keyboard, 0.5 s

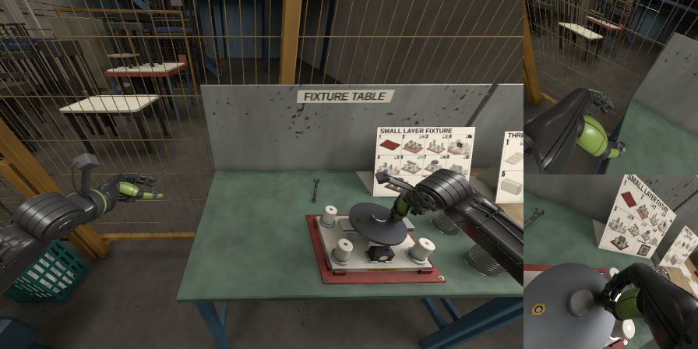R 408 443 381, 0 100 0, 58 0 82, 3, tips 15 39 124, 25 55 125, 6 58 125, -10 41 56, -22 41 51. L -304 350 408, 61 57 55, 67 -1 -74, 63, tips 15 -8 124, 24 -86 126, 6 -86 125, -10 -40 66, -21 -39 59. Base. Camera 583, 0 60 80, 100 0 0

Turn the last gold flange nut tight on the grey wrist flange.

R> f1 q11 z15 thumb -2 -29 8 index 4 18 4 middle 0 18 4 ring 0 0 3 little 0 0 1
